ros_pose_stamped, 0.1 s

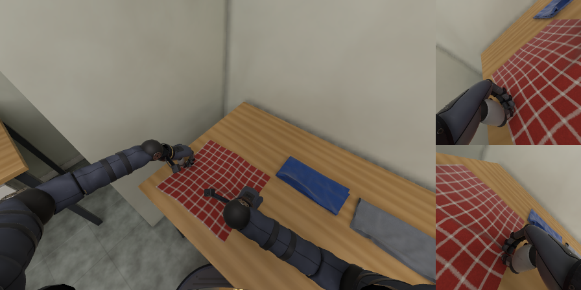R 386 -96 14, 2 -2 -100, 84 -54 3, 5, tips 15 37 123, 24 57 125, 6 57 124, -10 40 65, -21 39 59. L 563 134 13, 2 -2 -100, -72 69 -3, 0, tips 16 -44 121, 23 -55 124, 6 -55 123, -10 -40 63, -21 -39 57. Base. Head 0 50. Camera 127 0 670, 64 0 -77, 0 -100 0
right_pose: {position: {x: 0.3860, y: -0.0957, z: 0.0145}, orientation: {x: 0.877, y: 0.481, z: 0.007, w: 0.013}}
right_gripper: {position: 0.0051}
right_thumb: {thumb_x: 0.0153, thumb_y: 0.0373, thumb_z: 0.1232}
right_index: {index_x: 0.0236, index_y: 0.0573, index_z: 0.1247}
right_middle: {middle_x: 0.0062, middle_y: 0.0574, middle_z: 0.1244}
right_ring: {ring_x: -0.0099, ring_y: 0.0399, ring_z: 0.0651}
right_little: {little_x: -0.0214, little_y: 0.0391, little_z: 0.0586}
left_pose: {position: {x: 0.5627, y: 0.1341, z: 0.0134}, orientation: {x: -0.392, y: 0.920, z: -0.013, w: 0.004}}
left_gripper: {position: 0.0000}
left_thumb: {thumb_x: 0.0158, thumb_y: -0.0438, thumb_z: 0.1214}
left_index: {index_x: 0.0229, index_y: -0.0546, index_z: 0.1240}
left_middle: {middle_x: 0.0056, middle_y: -0.0552, middle_z: 0.1234}
left_ring: {ring_x: -0.0095, ring_y: -0.0401, ring_z: 0.0630}
left_little: {little_x: -0.0211, little_y: -0.0392, little_z: 0.0572}
base: {forward: 0.0000, left: 0.0000, turn_left: 0.000}
head: {pan: 0.000, tilt: 0.872}

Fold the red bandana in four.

right_pose: {position: {x: 0.3863, y: -0.0964, z: 0.0124}, orientation: {x: 0.877, y: 0.481, z: 0.006, w: 0.015}}
right_gripper: {position: 0.0000}
right_thumb: {thumb_x: 0.0161, thumb_y: 0.0465, thumb_z: 0.1205}
right_index: {index_x: 0.0226, index_y: 0.0538, index_z: 0.1231}
right_middle: {middle_x: 0.0062, middle_y: 0.0534, middle_z: 0.1228}
right_ring: {ring_x: -0.0098, ring_y: 0.0400, ring_z: 0.0622}
right_little: {little_x: -0.0209, little_y: 0.0395, little_z: 0.0561}
left_pose: {position: {x: 0.5629, y: 0.1339, z: 0.0135}, orientation: {x: -0.392, y: 0.920, z: -0.013, w: 0.005}}
left_gripper: {position: 0.0096}
left_thumb: {thumb_x: 0.0148, thumb_y: -0.0345, thumb_z: 0.1247}
left_index: {index_x: 0.0239, index_y: -0.0590, index_z: 0.1257}
left_middle: {middle_x: 0.0062, middle_y: -0.0588, middle_z: 0.1252}
left_ring: {ring_x: -0.0096, ring_y: -0.0403, ring_z: 0.0656}
left_little: {little_x: -0.0215, little_y: -0.0393, little_z: 0.0593}
head: {pan: 0.000, tilt: 0.875}
